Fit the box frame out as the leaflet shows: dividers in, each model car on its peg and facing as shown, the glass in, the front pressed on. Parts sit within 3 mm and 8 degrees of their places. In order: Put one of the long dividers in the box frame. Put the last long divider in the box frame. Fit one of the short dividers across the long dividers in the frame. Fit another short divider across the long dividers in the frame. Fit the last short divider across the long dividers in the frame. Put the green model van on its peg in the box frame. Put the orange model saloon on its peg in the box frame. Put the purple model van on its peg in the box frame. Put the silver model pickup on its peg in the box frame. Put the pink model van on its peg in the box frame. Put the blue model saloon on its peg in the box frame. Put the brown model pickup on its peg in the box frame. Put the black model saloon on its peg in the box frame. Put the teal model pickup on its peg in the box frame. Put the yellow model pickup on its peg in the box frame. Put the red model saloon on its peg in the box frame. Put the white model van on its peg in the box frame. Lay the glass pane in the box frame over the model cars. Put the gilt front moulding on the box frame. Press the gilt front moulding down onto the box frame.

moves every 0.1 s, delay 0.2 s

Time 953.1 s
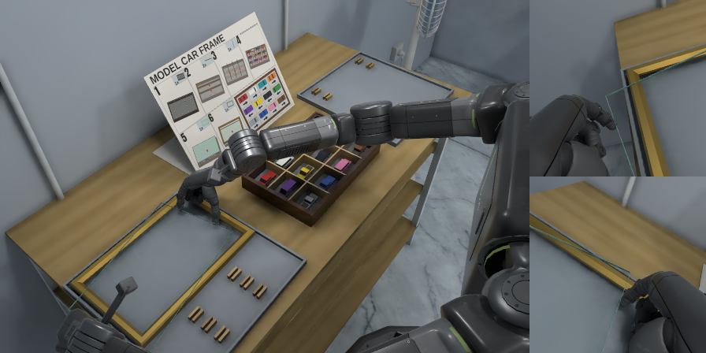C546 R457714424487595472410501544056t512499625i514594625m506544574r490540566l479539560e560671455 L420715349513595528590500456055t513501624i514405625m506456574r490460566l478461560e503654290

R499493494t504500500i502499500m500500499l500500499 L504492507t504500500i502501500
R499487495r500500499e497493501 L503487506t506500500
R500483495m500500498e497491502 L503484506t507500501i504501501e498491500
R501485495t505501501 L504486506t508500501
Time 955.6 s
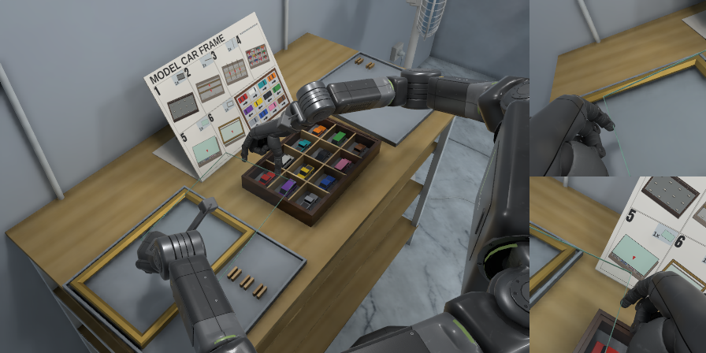C546 R498701456485595474415501553055t509499624i512594625m506544572r490540565l478539559e600668489 L455702386516595526586499449054t509500624i512405625m506456573r490460565l479461558e501644291

R542497529499502501500 L540497542501504499500
R541496528500502501500 L540497541501504500500
R541497528500502500500 L541497541501504500500
R541497528499502500500 L540497541501504499500e496502533
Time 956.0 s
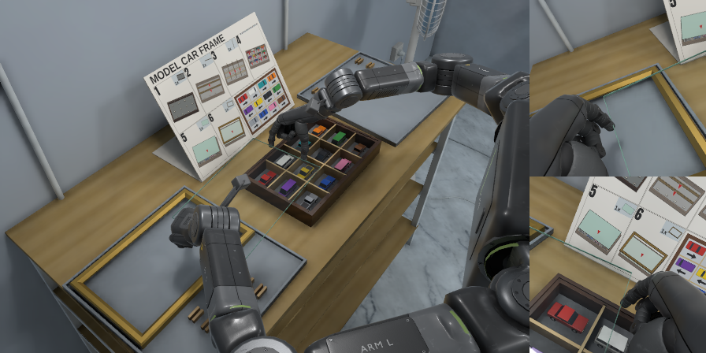C546 R515701469484595475417501556055t510499624i512594625m506544572r490540565l478539559e620661495 L469702401517595525584499445054t509500624i512405625m506456573r490460565l479461558e499645300

R541497528 L540497541501504499500e497501535
R541496528499501501500 L540497540501504500500e498502536
R541496527500502500500 L541498540501504500500e500504537
R539499526500502500500 L539500538501504499500e501504538
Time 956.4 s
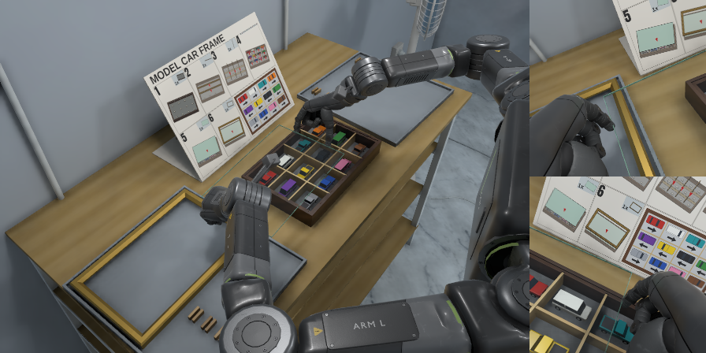C546 R529701480483595475419501559055t509499624i512594625m506544572r490540565l478539559e635653497 L482702414519595524582499442054t509500624i512405625m506456573r490460565l479461558e498645309

R535504524500502500500 L536504535501504499500
R527509517 L529508528
R516509509 L519509519
R506506501 L511507510
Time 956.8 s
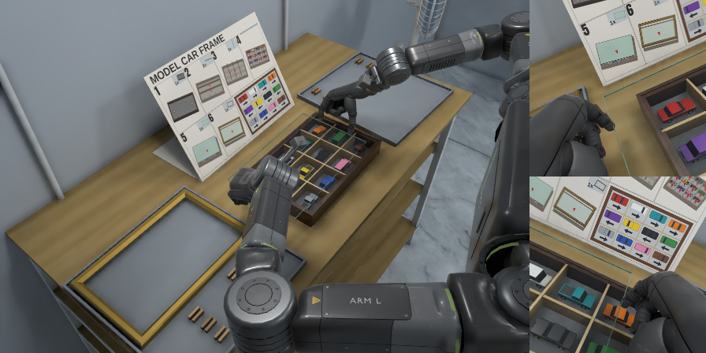C546 R547703494483596476422502562055t509499624i512594625m506544572r490540565l478539559e652636494 L497704429520595523579498439054t509500624i512405625m506456573r490460565l479461558e499648325

R500501497
hold
hold
R499502494498499502500 L506497501500501500500
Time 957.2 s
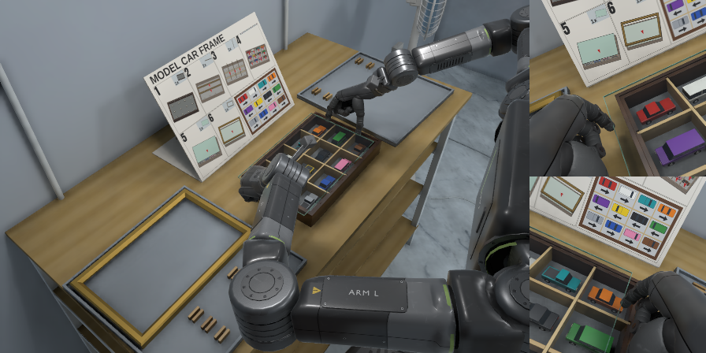C546 R550706496483596476422502562055t510499625i512594625m506544572r490540565l478539559e653635494 L499707432520595523579498439054t509500624i512405625m506456573r490460565l479461558e499650327

R500505493497499502500 L507498500499501500500
R500506493 L507500500499501500500
R498503494 L506501501
R497501495 L505501502
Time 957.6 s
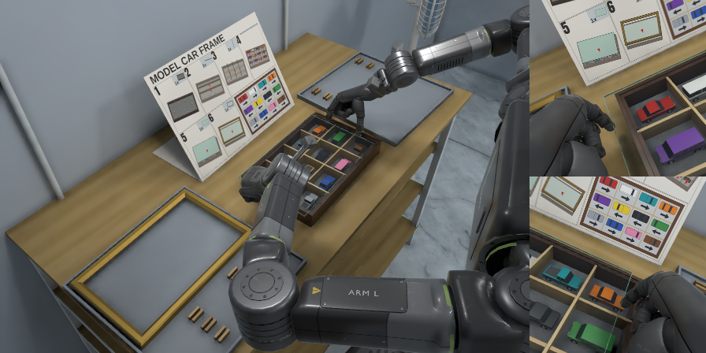C546 R550707496482595475422502562055t510499625i512594625m506544572r490540565l478539559e653635494 L500707432520596522579498439054t509500624i512405625m506456573r490460565l479461558e499650327

R497500495 L504500502
R498500495 L504500502
R498500495 L505500502
R498499495
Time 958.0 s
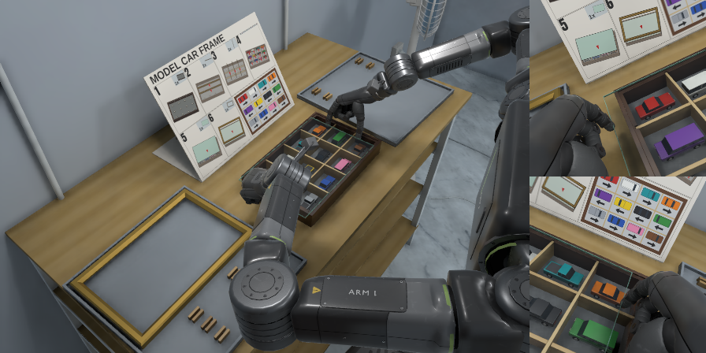C546 R550710495482595474422502562055t510499624i512594625m506544572r490540565l478539559e652636494 L500709431519596521579498439054t509500624i512405625m506456573r490460565l479461558e500651327

R498499495 L505499502
hold
hold
hold
R502499501501499501500 L501500497502501500500
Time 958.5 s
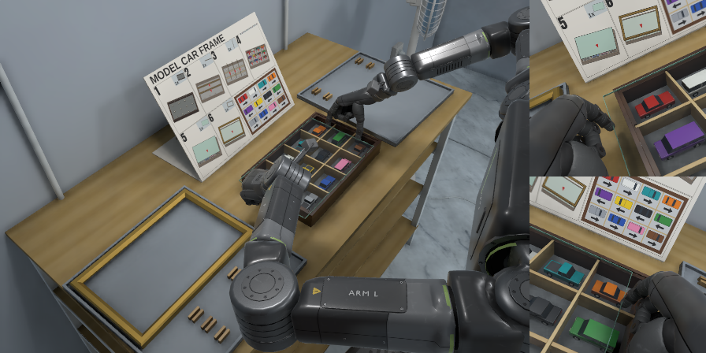C546 R550710495482595474422502562055t510499624i512594625m506544572r490540565l478539559e652636494 L500709431519596521579498439054t509500624i512405625m506456573r490460565l479461558e500651327

R505499506502499501500 L498501493503501501500
R505498507502499501500 L498499494503500501500
R504496505i501499500 L499497496i501502500
R503492503r500500499 L499495499
R503488502t500499500i500501500m500500502r500500501l501500501 L501496500
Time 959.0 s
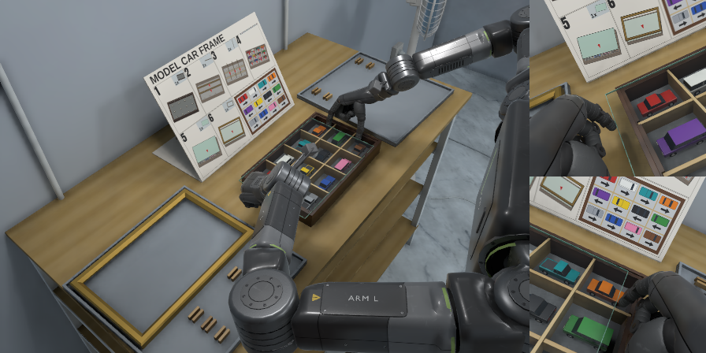C546 R552710498481595475421500561055t515499625i515593626m506544572r490540565l478539559e653635493 L499709430519595524579500438053t514500625i515407626m506456573r490460565l479461558e499652324

R502484501503500498500i500500501 L503496503t501501500i500498500m500500502r500500502l500500501
R501483500506500495500t500501499i500501500 L506497505
R501485499508500494500 L507497508r500500501
R501488499508500494500 L507497508
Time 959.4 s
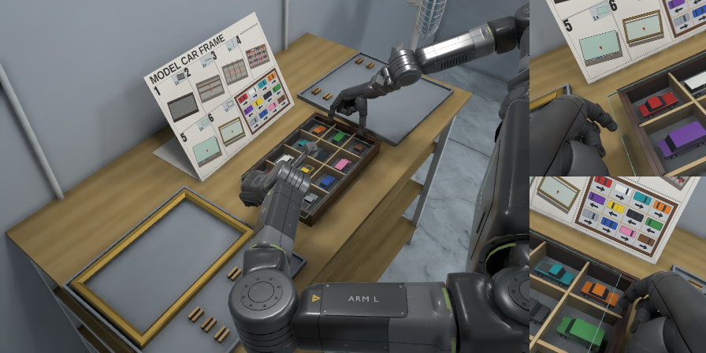C546 R552705499483596478421500561056t515498625i515594626m506544574r490540566l479539559e654633493 L500709431518595524579500438053t514500625i515407626m506456574r490460566l479461559e500652325

R500492499508500494500 L507497507t502501499e501496510
R500494499508500494500 L506497506i501500500
R499497498508500494500 L506498506t502501499
R500498498506500495500 L506499506
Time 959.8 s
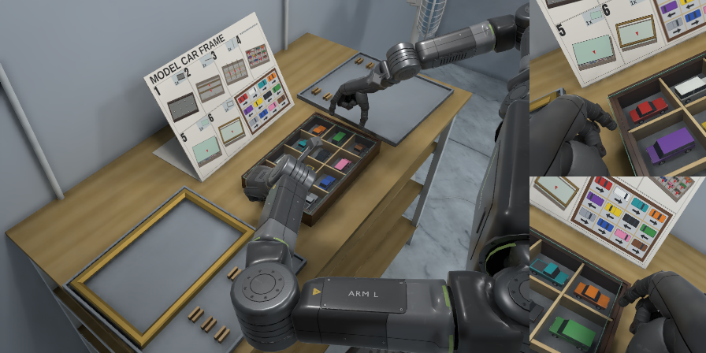C546 R553702499491599488421500561054t515500624i515594626m506544574r490540566l479539560e653634494 L502708434518595524579501438055t514501624i515406626m506456574r490460566l478461559e500651329

R499499498504500497500 L506499506t505500501
hold
Lt508499501
Lt510498501i502500500
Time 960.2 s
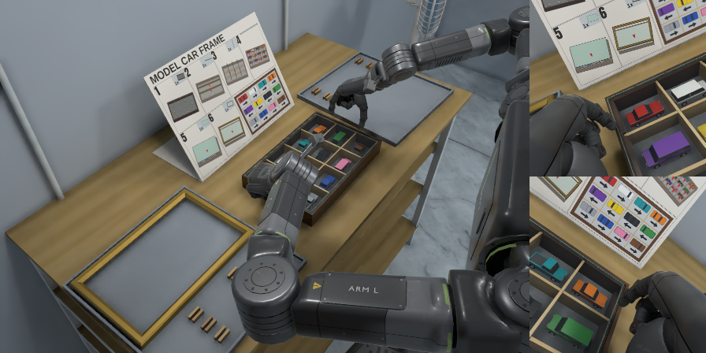C546 R553701499497600496421500561054t515500624i515594625m506544574r490540566l479539560e651637494 L503708435518595524579501439056t510502623i515406625m506456574r490460566l478461559e500651331

R501498499 Lt511498501
Lt511498501
L503499500t511498501
Lt512497501
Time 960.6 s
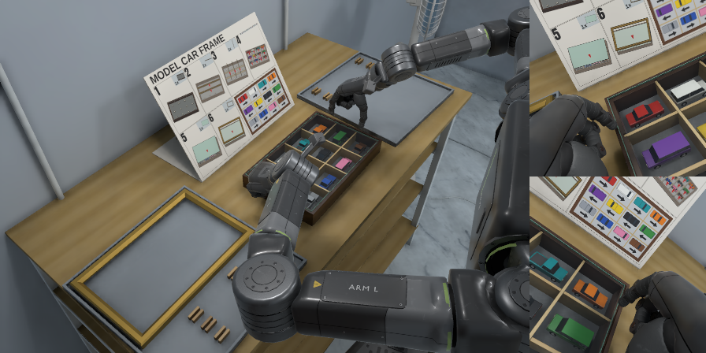C546 R553701499497600496421500561054t515500624i515594625m506544574r490540566l479539560e651637494 L503708436518595524579501438056t511502624i516406625m506456574r490460566l478461559e500651331

Li499500500
L502497499t513497500
L502496499
L501497499t508498500
L500500499t496501500
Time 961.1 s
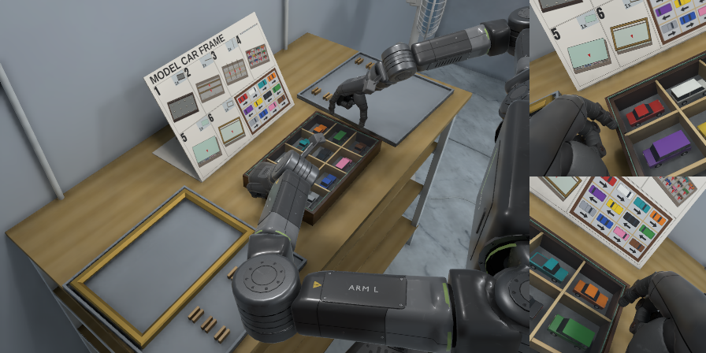C546 R553701500497600496421500561054t515500624i515594625m506544574r490540566l479539560e651637494 L504707436519595524578501438054t519500625i515405625m506456574r490460566l478461559e500651331

L501501500t492502500
L503500502t493502500
L504499503t496501500
L503499502
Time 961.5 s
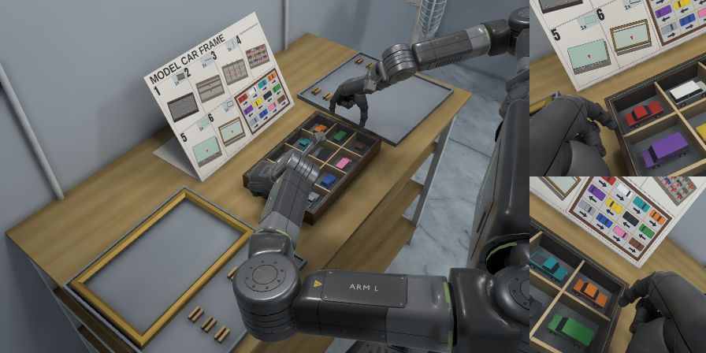C546 R553701500497600496421500562054t515500624i515594625m506544574r490540566l479539560e651637494 L504707436518595524579501438054t518500624i515405625m506456574r490460566l478461559e501651331

L502499501t499500500
Lt499500500
hold
hold
